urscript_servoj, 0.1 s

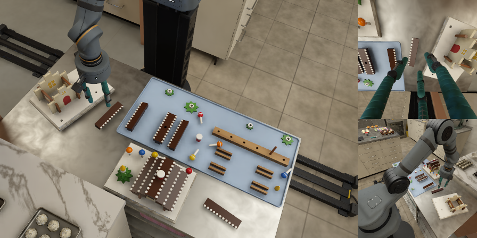R joints -19 19 44 103 -10 39 126, 589 53 124, 0 0 -100, 69 -72 0, 57. Torso joints 855. Base. Camera 1063 495 1008, -50 -15 -85, -42 90 8
servoj([-0.3346, 0.3329, 0.7656, 1.7974, -0.1722, 0.6743, 2.2077])
rq_move(142)
set_torso([0.855])
set_base([0.000, 0.000, 0.0000])

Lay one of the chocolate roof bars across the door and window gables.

servoj([-0.3807, 0.3640, 0.7845, 1.7895, -0.1810, 0.6563, 2.3961])
